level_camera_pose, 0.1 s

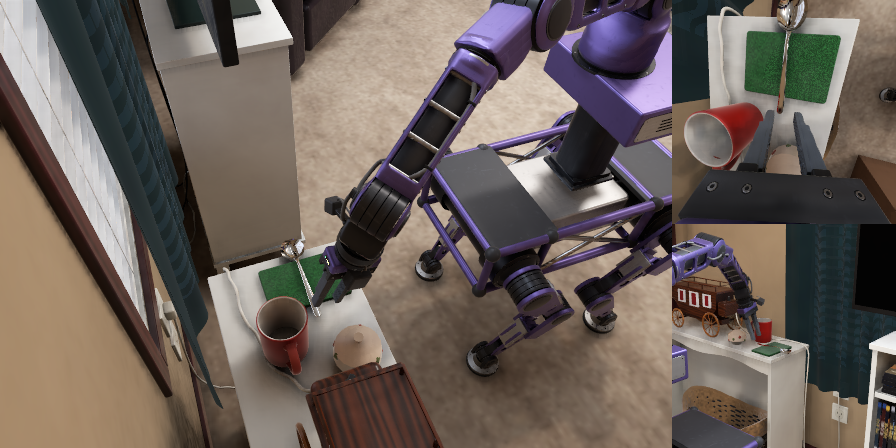R -10 771 488, -29 96 4, 89 26 37, 28. Camera 825, 0 76 64, 100 0 0
R497693372471596504589526537028

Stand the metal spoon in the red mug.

R497694372470595503589527538028
